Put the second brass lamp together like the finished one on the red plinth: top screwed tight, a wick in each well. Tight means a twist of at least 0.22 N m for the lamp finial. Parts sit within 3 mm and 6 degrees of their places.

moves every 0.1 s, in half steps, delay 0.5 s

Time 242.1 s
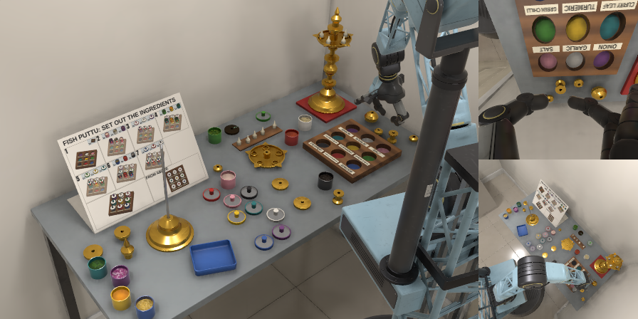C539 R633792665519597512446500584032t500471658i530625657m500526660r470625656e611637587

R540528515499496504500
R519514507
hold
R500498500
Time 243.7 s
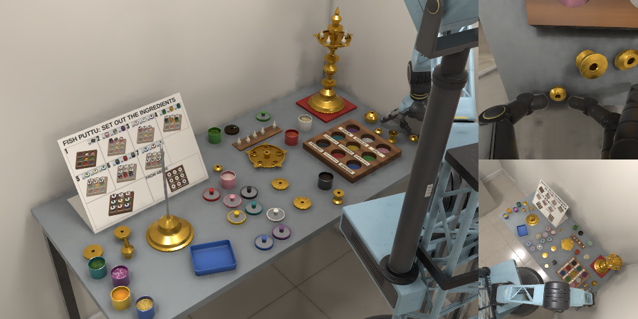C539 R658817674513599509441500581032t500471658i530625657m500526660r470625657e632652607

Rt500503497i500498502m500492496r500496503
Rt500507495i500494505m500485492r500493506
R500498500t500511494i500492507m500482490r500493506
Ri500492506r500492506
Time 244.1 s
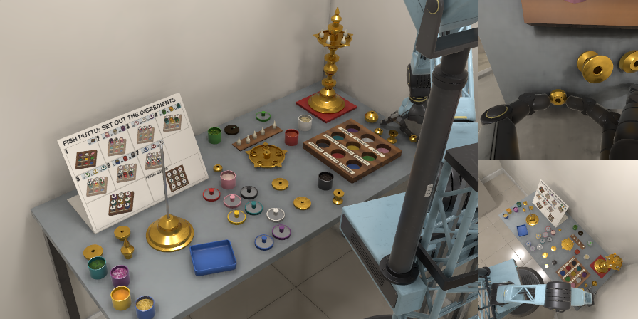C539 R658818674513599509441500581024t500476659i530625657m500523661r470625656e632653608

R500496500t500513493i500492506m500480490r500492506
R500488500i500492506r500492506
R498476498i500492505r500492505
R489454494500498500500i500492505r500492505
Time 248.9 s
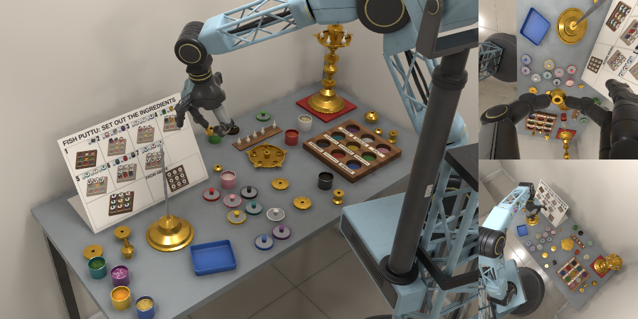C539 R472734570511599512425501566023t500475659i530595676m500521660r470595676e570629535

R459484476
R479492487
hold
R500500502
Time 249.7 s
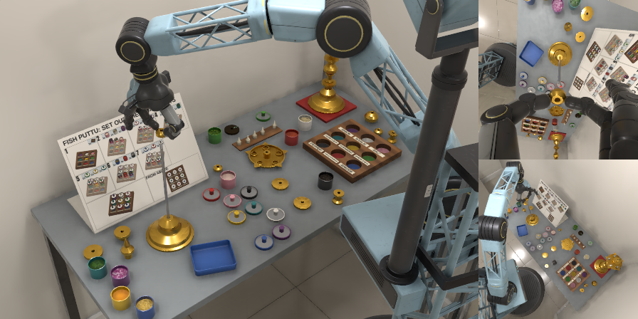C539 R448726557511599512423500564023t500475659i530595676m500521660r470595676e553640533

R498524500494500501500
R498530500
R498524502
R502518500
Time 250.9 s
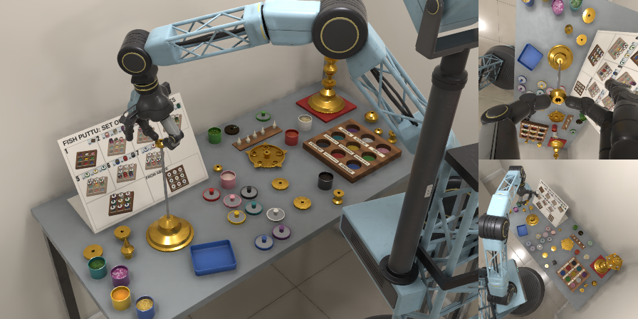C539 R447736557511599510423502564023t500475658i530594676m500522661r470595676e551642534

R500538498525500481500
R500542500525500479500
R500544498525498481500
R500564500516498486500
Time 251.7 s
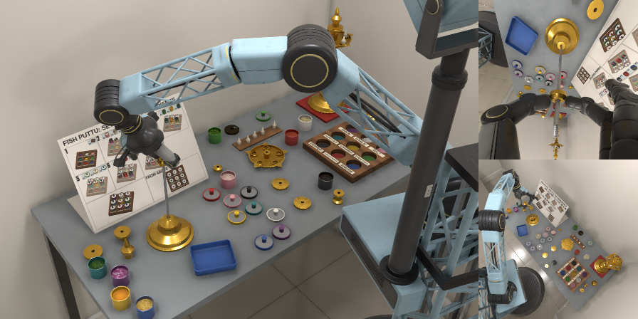C539 R447753557535584541423502564023t500476658i530594676m500522661r470595676e533658522

R502598500
R502596500t500512493m500480489
R502590500
R504574501
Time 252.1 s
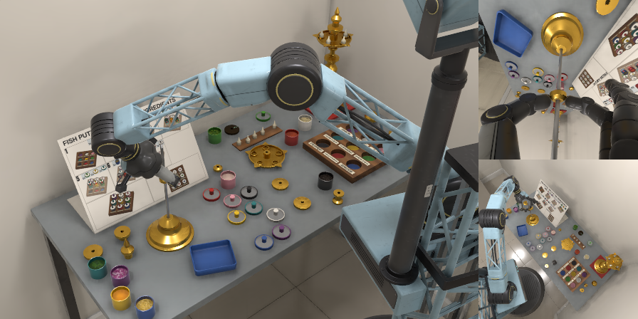C539 R447770557537583542423502564023t500476658i530594676m500522661r470595676e527667521

R504556501
R502540500
R504530501t500509495m500485492
R502518500t500503499m500494498
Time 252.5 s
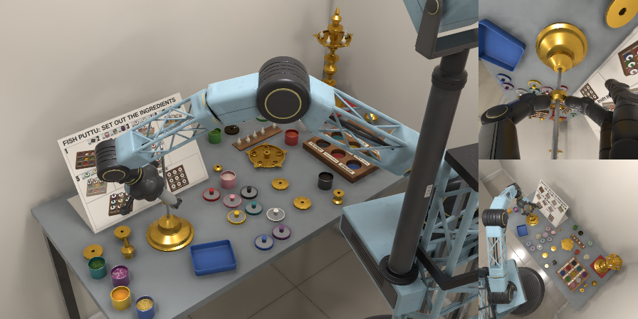C539 R447789557537582543423502564023t500476658i530594676m500522661r470595676e521675521

R502508500t500499500m500500501
Rm500501500
Rt500499500
R502500500t500498500m500502500
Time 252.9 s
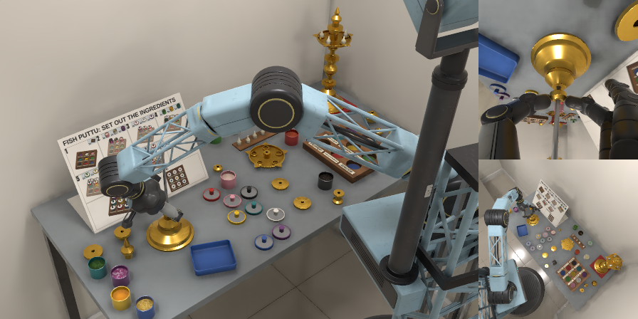C539 R447799557537583543423502564023t500476658i530594676m500522661r470595676e519680521

Rt500496500m500504500
Rt500493500i500510495m500508500r500510495
Rt500495500i500519489m500506499r500517491
Rt500497500i500520488m500503499r500517490
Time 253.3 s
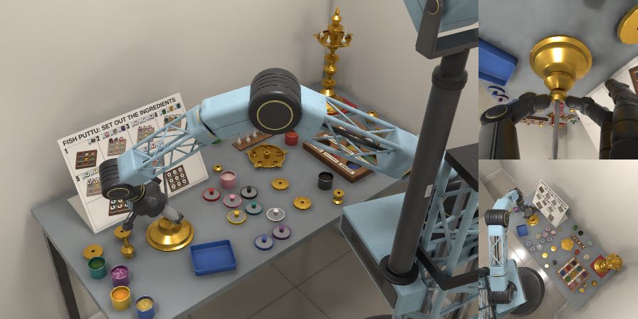C539 R447800557537583542423502564025t500475658i530594676m500523661r470595676e519681521

Ri500519487r500516489
R497498496i500513491r500513490
R485496480i500508494r500510493
R470492464498498502500i500504497m500499500r500506495
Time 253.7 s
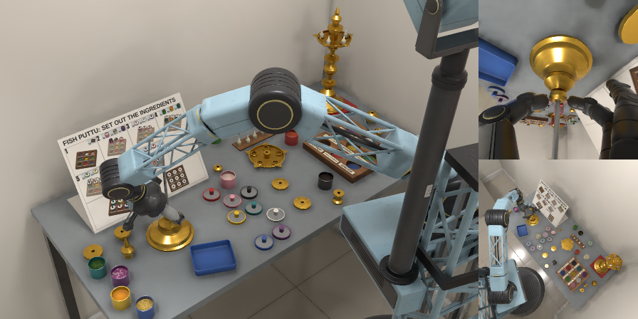C539 R447800557537583542423502564037t500469658i530607670m500529661r470607670e519680521

R457488456496492503500t500501500i500502498r500503497
R447484459489480509500t500498500m500502500
R428482466480462514500t500494500m500506500r500505496
R413484474474448517500t500493502i500503497m500508503r500505496
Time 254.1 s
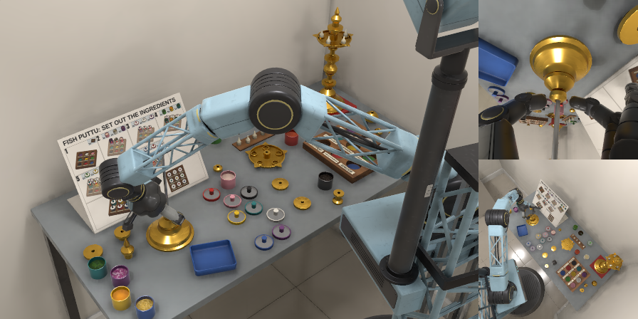C539 R445799554537583542423502564038t500469658i530623659m500529660r470623659e518681520

R403492483472440514500
R398502491474436511500r500503497
R396510494475434509500
R398520495475434507500t500499501
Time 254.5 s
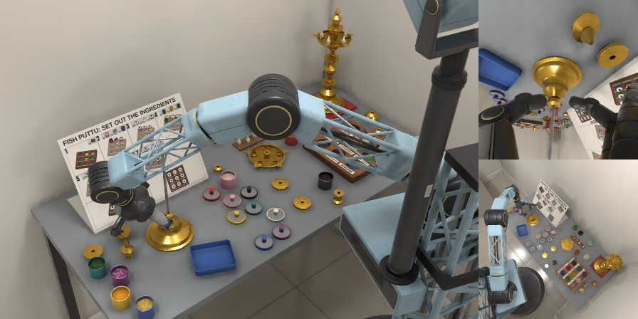C539 R435797547527588540415502552041t500467658i530622660m500531660r470620661e518682519

R403532487475434503500
R412544476476438501500
R436556467478450499500
R460556465482464500500
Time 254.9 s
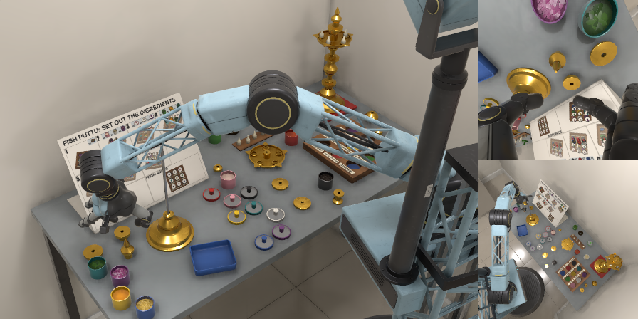C539 R411797544503596528400502504052t500462660i530622659m500536663r470625657e516686526

R480546467486478500500
R491530477492490501500
R499514490496496499500
R500504498
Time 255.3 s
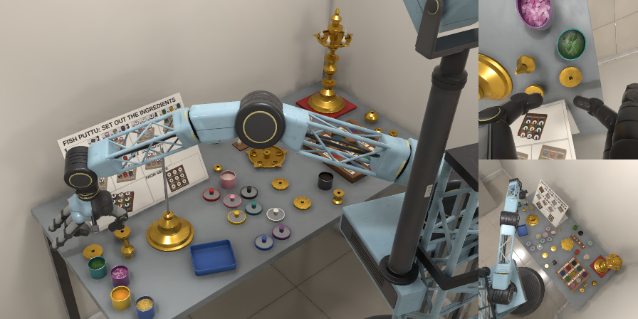C539 R395806538497599513406502466052t500462661i530622659m500537663r470625657e510706532

hold
hold
R499498506500504502500
R498498512500510502500
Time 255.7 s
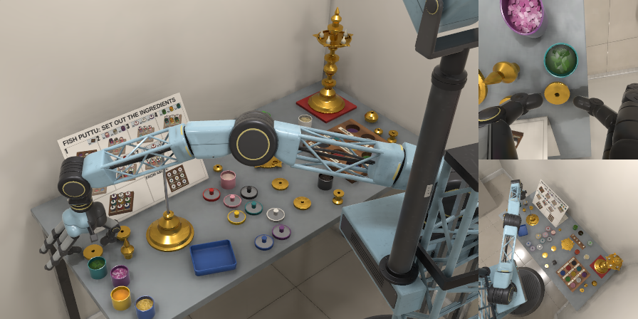C539 R394812534497600508409500459052t500462661i530622659m500537663r470625657e508715532

R498498516500510500500
R496498514500508500500
R497498508500506500500
hold
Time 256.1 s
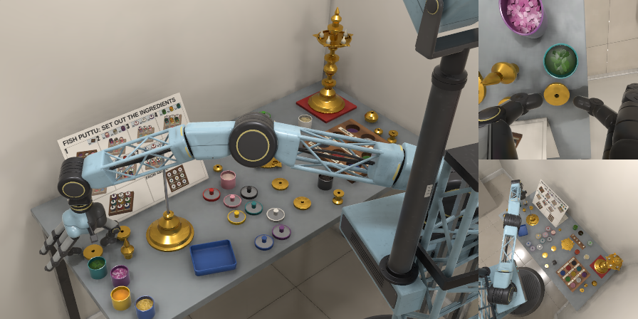C539 R393812534497600508409500459052t500462661i530622659m500537663r470625657e508715532

hold
hold
hold
R502512498
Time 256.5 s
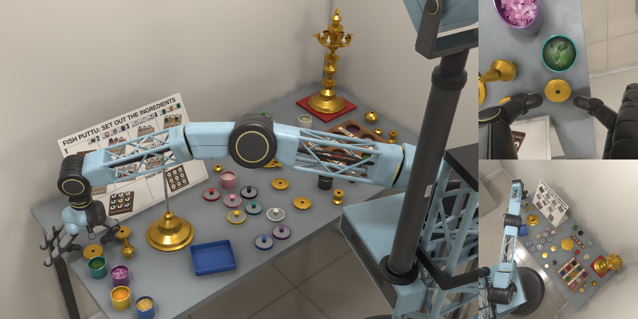C539 R393812537497600508406500465052t500462661i530622659m500537663r470625657e507717533

R502524498
R502528498
R502520500
R502516500
R502514500t500502497i500502498m500498497
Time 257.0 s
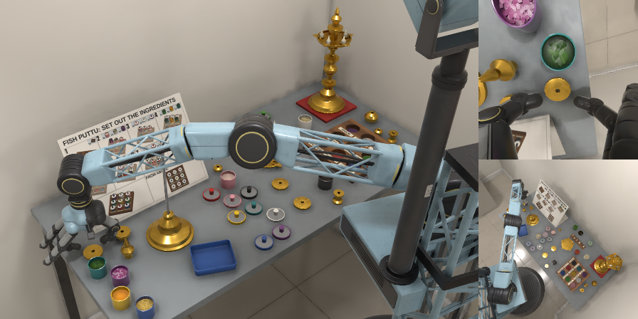C539 R393813537497600508406500465052t500462661i530622659m500537663r470625657e507717532

R500510500t500505497m500495497
hold
R500498500t500501500i500503497m500500499
R500498500t500501501i500502498m500496499r500497502
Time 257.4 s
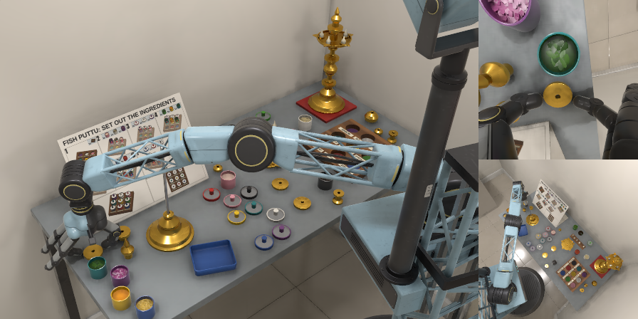C539 R393817537497600508406500465052t500462661i530622659m500537663r470625657e507720532

Ri500501499r500495505
Rt500503498i500499500m500495498r500494505
Rt500504497i500499501m500494498r500493506
Rt500505497i500499500m500493498r500496503
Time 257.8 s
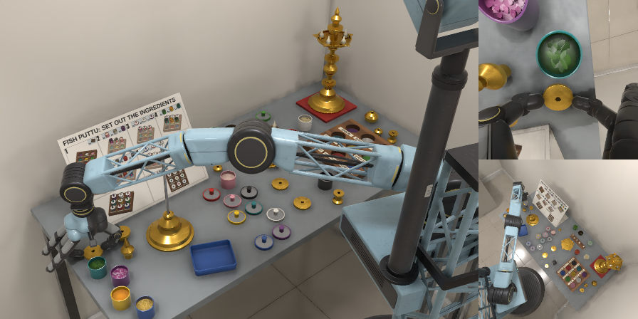C539 R393818537497600508406500465047t500464659i530621660m500533660r470624657e507721532

Ri500501499m500492497r500501499
Rt500506498i500499500m500491497
R502496500i500494504r500503498
Rt500507497i500493505m500490496r500502498
Ri500492505m500489496r500502499
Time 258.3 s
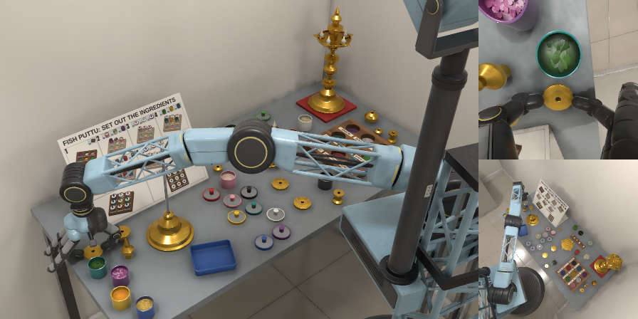C539 R393818537497600508406500465046t500464658i530617663m500533660r470614666e507721532

R500498500
Rt500508496i500495503m500487495r500501499
R500496500t500509496i500496502m500486495
R500488500i500496503r500497502
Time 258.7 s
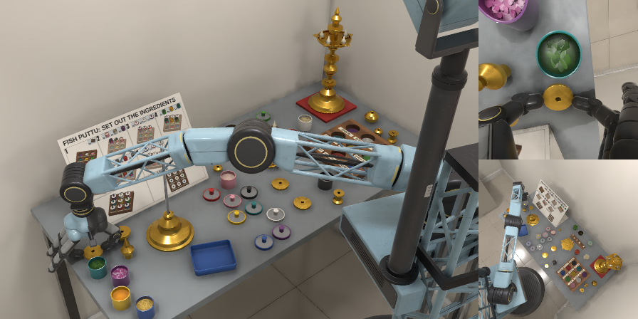C539 R393818537497600508406500465046t500464658i530614665m500533660r470614666e507720532

R500476500t500510496i500496502m500485494r500495503
R502454502500502500500
R505430507500506500500t500511496i500496502m500483493r500494503
R508408517500514500500i500497502m500482493r500494504
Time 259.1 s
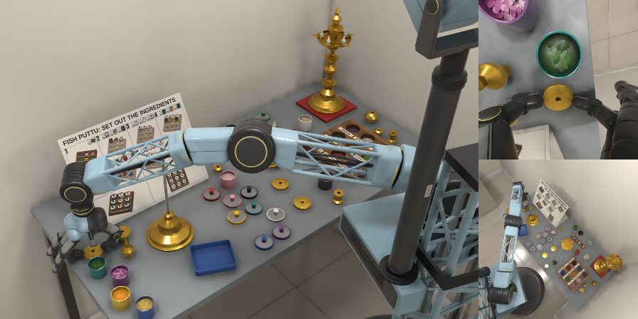C539 R393818537497600508406500465046t500464658i530607670m500533660r470614666e507720532

R513396526500522500500t500512495i500496502m500482492r500493504
R516392528500526498500m500481492r500493504
R518392529500528498500t500513495i500496502m500480492
R519392527500528498500r500496502
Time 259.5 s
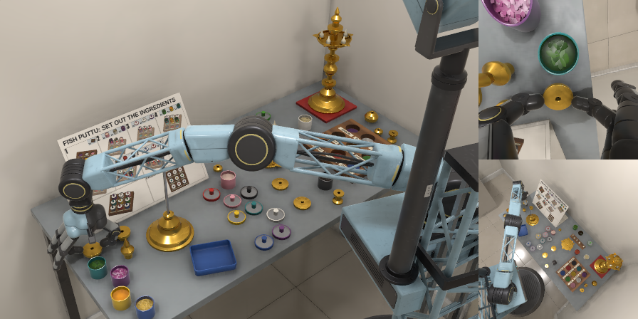C539 R393810537497600508406500467046t500464658i530602672m500533660r470608670e508715533

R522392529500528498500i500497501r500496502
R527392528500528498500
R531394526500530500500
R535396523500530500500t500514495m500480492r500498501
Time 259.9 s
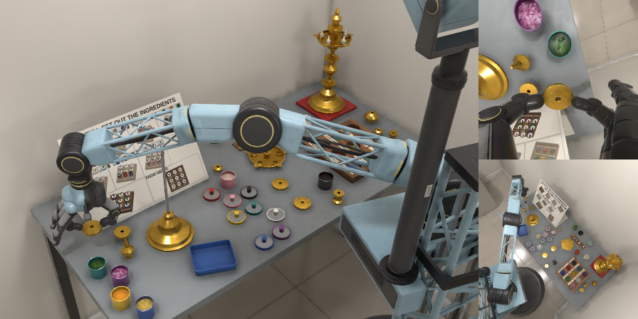C539 R396792542498600508402500481046t500464658i530598674m500533660r470601674e511702535

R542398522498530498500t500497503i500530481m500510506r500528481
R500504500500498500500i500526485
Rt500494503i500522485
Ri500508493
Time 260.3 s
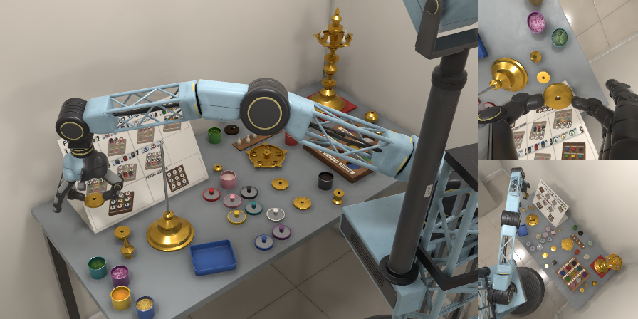C539 R400770548500600508400500502028t500470656i530595676m500521656r470597676e517689537

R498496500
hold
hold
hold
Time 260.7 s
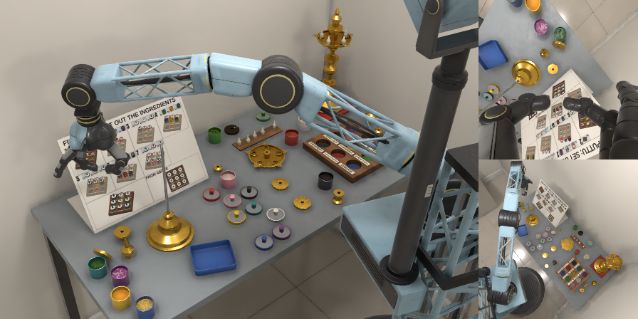C539 R403763549500600508400499509031t500471658i530620661m500525660r470622659e518685538

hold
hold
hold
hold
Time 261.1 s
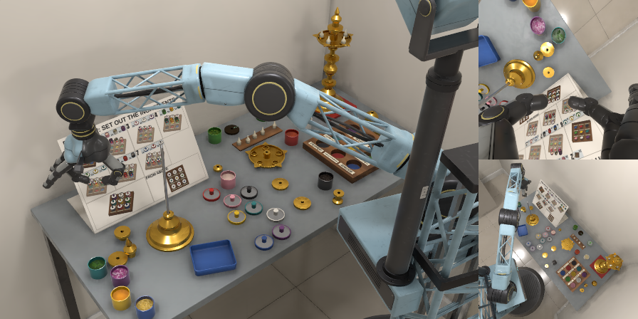C539 R404762550500600509400499509034t500470658i530624657m500527660r470624657e519683538

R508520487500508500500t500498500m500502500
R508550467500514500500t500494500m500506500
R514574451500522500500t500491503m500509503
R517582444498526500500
